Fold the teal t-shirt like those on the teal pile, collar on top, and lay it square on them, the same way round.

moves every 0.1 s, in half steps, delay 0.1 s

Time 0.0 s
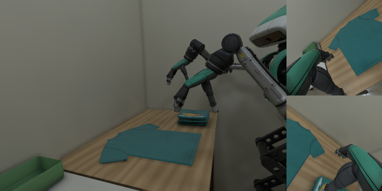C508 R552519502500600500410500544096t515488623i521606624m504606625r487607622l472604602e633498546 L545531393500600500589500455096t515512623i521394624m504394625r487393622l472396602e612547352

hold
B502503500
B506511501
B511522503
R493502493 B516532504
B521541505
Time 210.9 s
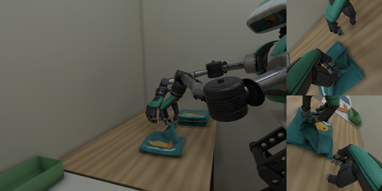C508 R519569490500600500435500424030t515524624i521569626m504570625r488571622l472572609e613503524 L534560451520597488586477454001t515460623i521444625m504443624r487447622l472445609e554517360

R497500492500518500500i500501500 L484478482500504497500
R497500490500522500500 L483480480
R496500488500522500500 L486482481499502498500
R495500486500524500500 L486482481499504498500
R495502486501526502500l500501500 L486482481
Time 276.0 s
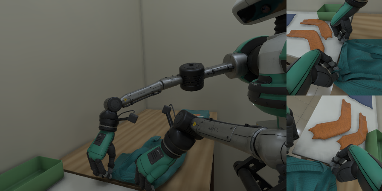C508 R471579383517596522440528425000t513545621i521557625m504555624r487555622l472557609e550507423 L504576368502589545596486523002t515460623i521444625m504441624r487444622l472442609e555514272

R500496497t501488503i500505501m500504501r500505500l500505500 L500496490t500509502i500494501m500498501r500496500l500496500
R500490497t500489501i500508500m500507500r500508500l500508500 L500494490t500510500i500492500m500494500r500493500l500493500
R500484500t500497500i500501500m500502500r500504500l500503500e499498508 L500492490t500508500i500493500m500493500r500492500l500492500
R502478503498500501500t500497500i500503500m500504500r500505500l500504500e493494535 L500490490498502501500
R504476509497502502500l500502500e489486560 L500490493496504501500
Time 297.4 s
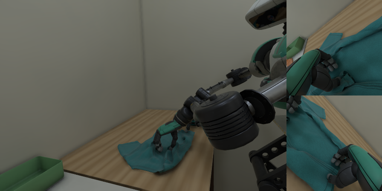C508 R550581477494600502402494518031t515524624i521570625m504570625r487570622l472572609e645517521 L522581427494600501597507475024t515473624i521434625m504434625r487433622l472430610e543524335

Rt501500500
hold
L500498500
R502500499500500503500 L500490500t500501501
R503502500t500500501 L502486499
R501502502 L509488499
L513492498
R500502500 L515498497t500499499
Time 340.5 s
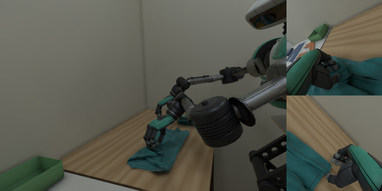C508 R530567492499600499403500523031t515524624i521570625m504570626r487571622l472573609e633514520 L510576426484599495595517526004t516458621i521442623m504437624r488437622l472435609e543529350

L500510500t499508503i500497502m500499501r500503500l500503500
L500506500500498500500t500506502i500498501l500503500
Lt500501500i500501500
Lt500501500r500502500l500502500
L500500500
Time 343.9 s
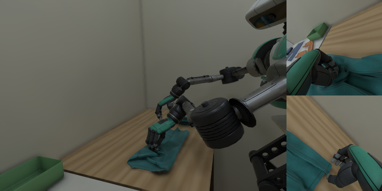C508 R530567492499600499403500523031t515524624i521570625m504570626r487571622l472573609e633514520 L511579426484599496595517526000t514454621i521445625m504443623r488446622l473444609e544530349

L497480500500502500500r500501500
L497476500500504497500t503488495
L493472500502508496500i499509496r500501500l500501500
L490470500502510496500
L493478500500508497500m501503498r500501500
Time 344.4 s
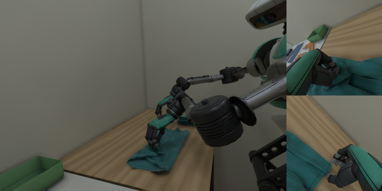C508 R530567492499600499403500523031t515524624i521570625m504570626r487571622l472573609e633514520 L510573426485599497596515522000t514453621i521446625m504444624r488447622l472445609e542527347

L498492501
hold
Lm500503499
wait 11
L500498500
L496492501500504500500
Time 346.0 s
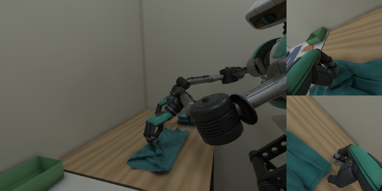C508 R530567492499600499403500523031t515524624i521570625m504570626r487571622l472573609e633514520 L509571426486599497597514520000t514453621i521446625m504443624r488448622l472446609e542527347

L492486503499508498500
L491482504499508498500
L490480503502508499500
L488480504500512497500
L486480505500512497500e491480491
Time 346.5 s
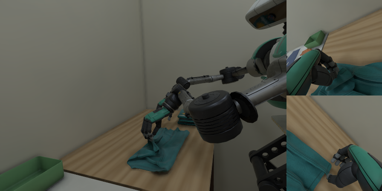C508 R530567492499600499403500523031t515524624i521570625m504570626r487571622l472573609e633514520 L507567428488599498599513511000t514453621i521446624m504443624r488448622l472446609e541524345

L482478506500512497500e493480493
L482478506500514497500
L479478508500516497500
L477480509500518497500
L473482510500520497500
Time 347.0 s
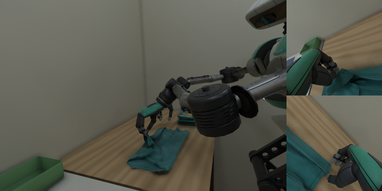C508 R530567492499600499403500523031t515524624i521570625m504570626r487571622l472573609e633514520 L501561430490600500599510497000t514453621i521446624m504443624r488448622l472446609e540520343

L471486511500522500500
L468490514500524500500
L463494514500524497500
L463498514500524497500
L465500516502526499500
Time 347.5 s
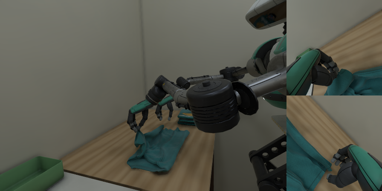C508 R530567492499600499403500523031t515524624i521570625m504570626r487571622l472573609e633514520 L492559433492600501597508476000t514453621i521446624m504443624r488448622l472446609e539517343

L466504517502526499500
L467506516500522500500
L469510515500520500500e497492510
L469512512500520500500
L472514513500518500500
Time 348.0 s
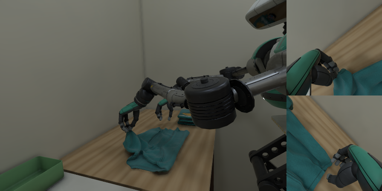C508 R530567492499600499403500523031t515524624i521570625m504570626r487571622l472573609e633514520 L483562438494600502589506455000t514453621i521446624m504443624r488448622l472446609e538516345

L474516512501516502500
L475516510503516500500
L478516511502516499500
L480516510500514500500
L481516509501514502500
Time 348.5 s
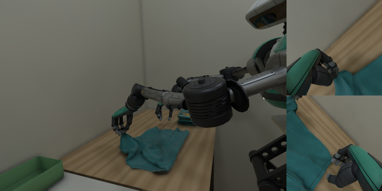C508 R530567492499600499403500523031t515524624i521570625m504570626r487571622l472573609e633514520 L476566441495600504582506443000t514453621i521446624m504443624r488448622l472446609e538517349

L484514509501512502500
L485512506500510500500
L486512505500510500500
L489510505501510502500
L494506505
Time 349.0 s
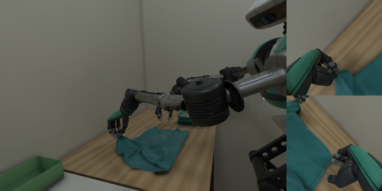C508 R530567492499600499403500523031t515524624i521570625m504570626r487571622l472573609e633514520 L472570443495600504575507434000t514453621i521446624m504443624r488448622l472446609e539518353

hold
hold
hold
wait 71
R491500501502502499500 L500500500
R484502505502504499500 L498502501499502498500
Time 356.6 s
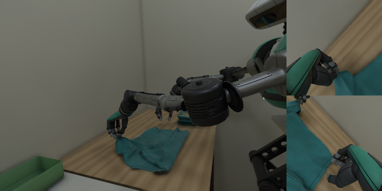C508 R530567492500600499403500523031t515524624i521570625m504570626r487571622l472573609e632514519 L472570443494600505575507434000t514453621i521446624m504443624r488448622l472446609e539518354

R477502506499504498500 L497504500
R473502507499506498500 L497504502
R470502510500506497500 L497504502
R469502508502506499500 L497504502500502500500
R469504508502508499500 L497504502499502498500
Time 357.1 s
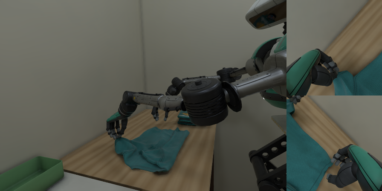C508 R523568494502600499404502528031t515524624i521570625m504570626r487571622l472573609e625515517 L471571444495600504574506433000t514453621i521446624m504443624r488448622l472446609e539518355

R469508508500510497500 L495504504499502498500
R469510508499510498500 L495504504
R471514508499508498500 L495506504500502500500
R477516506500508497500 L497506502
R480520502500506497500 L497506502500502500500
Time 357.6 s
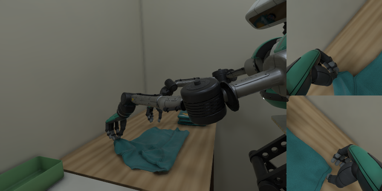C508 R514571497504600499407505536031t515524624i521570625m504570626r487571622l472573609e617517512 L470573445496600504573505432000t514453621i521446624m504443624r488448622l472446609e539518358

R484522502500506500500 L497506502
R490522503500506500500 L498506504500502500500
R494522502499506498500 L497506502
R497522502 L497504502
R498520501 L498504501
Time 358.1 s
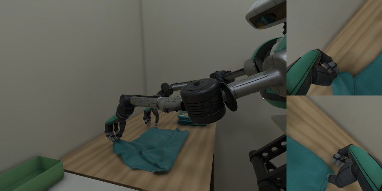C508 R511577497506600497409507541031t515524624i521570625m504570626r487571622l472573609e613519509 L469575445497600504572505431000t514453621i521446624m504443624r488448622l472446609e540519360

R500518500 L498504501500502500500
R500516500 L500504503
R500512500 L500502503
L500502500
R502502499
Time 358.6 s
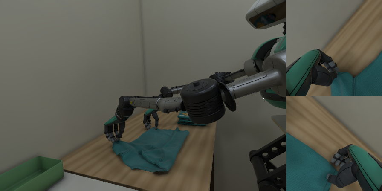C508 R511582497506600498409506541031t515524624i521570625m504570626r487571622l472573609e613521508 L469576446497600504571505430000t514453621i521446624m504443624r488448622l472446609e540519361

hold
hold
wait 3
R498498501
hold
R500498500
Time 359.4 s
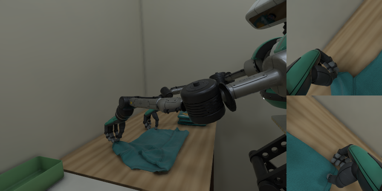C508 R511582497506600498409506541031t515524624i521570625m504570626r487571622l472573609e613521508 L469576446497600504571505430000t514453621i521446624m504443624r488448622l472446609e540519361

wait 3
R500502500
R502506499
R502506499
R502506499
Ri500499500
hold
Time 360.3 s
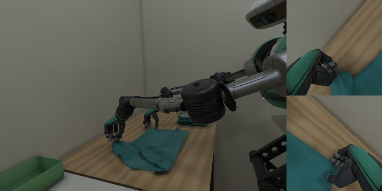C508 R511582497505600498409506541031t515524624i521570625m504569625r487571622l472573609e613521508 L469576446497600504571505430000t514453621i521446624m504443624r488448622l472446609e540519361

Rm500501500
R502506499t500502500m500499500r500495500l500495500
Rt501508498i500496499m500498499r500493500l500493500
Rt501515497i500493499m500496499
Rt501518495i500490498m500495498
R503506498t501517495i500491498m500495499
Rt501512496i500492498m500495499r500497500l501498500
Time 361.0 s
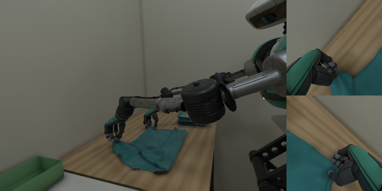C508 R511583497505600498409506541010t516539621i521563624m504565624r487564622l472566609e613521508 L469576446497600504571505430000t514453621i521446624m504443624r488448622l472446609e540519361

R503504500t500505499i500496500l501497500
R503504500t500499501i500498500r500496500l500496500
Rt499496502i500500501m500499501
R503506500t499495502r500497500l500497500
Rt499495502i500501501
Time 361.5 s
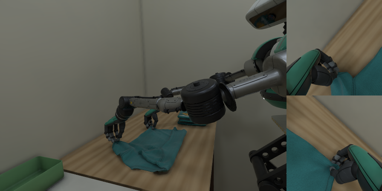C508 R511583497505600498409506541003t516542621i521560624m504561624r487560622l472562609e613521508 L469576446497600504571505430000t514453621i521446624m504443624r488448622l472446609e540519361

Rt499495502r500498500l500498500
R504508499t500501500i500499500m500499500
Rt501508497i500496499m500497499r500499500l500499500
R504508499t502513495i499493498m500496499r500499500l500499500
R504506499t501512496i499493498m500496499
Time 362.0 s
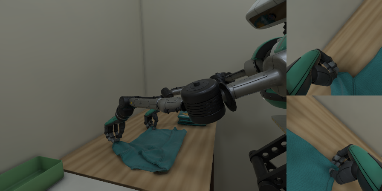C508 R511583497505600498409506541001t516542621i521558624m504559624r487558622l472560609e614521508 L469576446497600504571505430000t514453621i521446624m504443624r488448622l472446609e540519361

R504506499i499493498r500499500l500499500
Rt501510496m500497499r500499500l500499500
R504506499i500492498m500497499r500498500l500498500
Rt502510496
R506508501i500491497m500497499
R504508499t501511496r500499500
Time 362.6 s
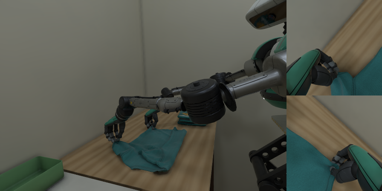C508 R512583497505600498409506541000t516544621i521558624m504557624r487555622l472557609e614521508 L469576446497600504571505430000t514453621i521446624m504443624r488448622l472446609e540519361

Rm500496499l500499500
hold
Ri499490497r500499500
R503506500t501512495
hold
Rm500496499r500499500l500499500
hold
L502496499
R504504499t502513495i500489497 L503490498
R504502499502502499500 L506486498498498501500
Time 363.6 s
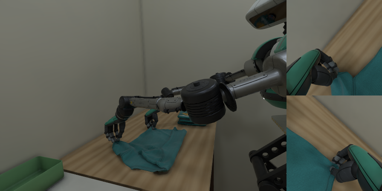C508 R512583497505600498409506541000t516544622i520558625m504555624r487553622l472555609e614521508 L469575445497600504571505430000t514453621i521446624m504443624r488448622l472446609e540519360

R503498500m501496498r500499500l501499500 L509482499499496498500
R503496500500500500500t501514494i499489496m501495498 L509480496499496498500
R503492500r500498500l500498500 L510478493
R503490500501500502500r500499500l500499500 L513476493500496500500
R503490500i500488496 L513476493
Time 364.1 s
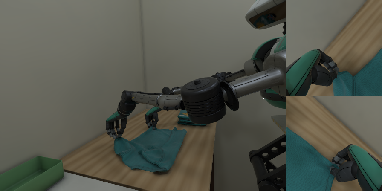C508 R512581497505600498409505542000t516544622i520558625m504555625r487551622l472553609e615521509 L472570444497600503574504433000t514453621i521446624m504443624r488448622l472446609e539517356

R504490499 L515476494499496498500e494486482
R503490498501500502500 L517474493499496498500
R504490499t502515494 L519474491499494498500
R506488498500500503500 L522474489499492498500
R508488497 L525472487499490498500
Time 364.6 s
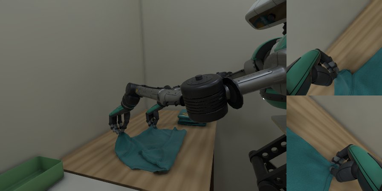C508 R513579497503600499409503542000t516544622i521557625m504555625r487551622l472553609e616521510 L477563442497600502577503437000t514453621i521446624m504443624r488448622l472446609e538515351

R508490497m500495498r500499500l500499500 L527474486499488498500
R509490496501498502500 L528478484498488497500
R509490496 L530482483498488497500
R509492496 L531482485499488498500
R509492496501500502500 L533484484499488498500
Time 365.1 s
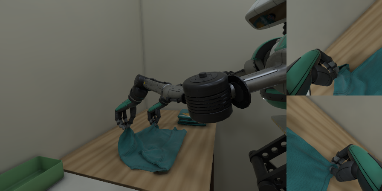C508 R516576496502600499409502541000t516544623i521558626m504555625r487551622l472553609e619520512 L484557438499600501584502446000t514453621i521446624m504443624r488448622l472446609e538513345

R511494495 L533488484498488497500
R511496495501498502500 L533492484498488497500
R511498495 L533496484499488498500e501494484
R509500496500498503500 L531500485499488498500
R509500496 L529502486500488500500
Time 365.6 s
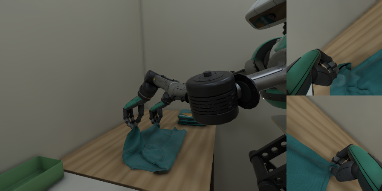C508 R518575494500600500408500540000t516544623i521558626m504555625r487551622l472553609e621520513 L493555433500600500590500456000t514453621i521446624m504443624r488448622l472446609e538513340

R510500497501500502500m500495498 L528506484500488500500
R509500496501500502500 L527506486499488498500
R508502497501498502500 L525506487499490498500
R508502497t501516493 L523508488500490500500
R508502497501500502500 L520508490500490500500
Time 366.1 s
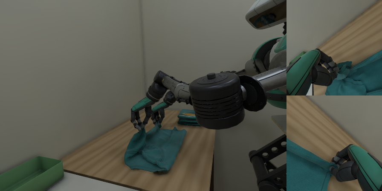C508 R520576493498600501408498539000t516544622i521558626m504554625r487551622l472553609e624520514 L500557429500600500594500466000t514453621i521446624m504443624r488448622l472446609e539514336

R506502498501500502500 L519506491500492500500
R506502498 L519504491497494500500
L513504493497496500500
R503500498 L506502498500498500500
hold
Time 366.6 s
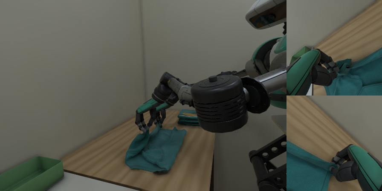C508 R522576493498600502408497539000t516544622i521558626m504554625r487551622l472553609e625520515 L504558428500600499596500471000t514453621i521446624m504443624r488448622l472446609e540515336

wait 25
Ri499488495
hold
hold
hold
L506502498500494500500
R502500499 L509504496500490500500
R502502499 L514506495500488500500
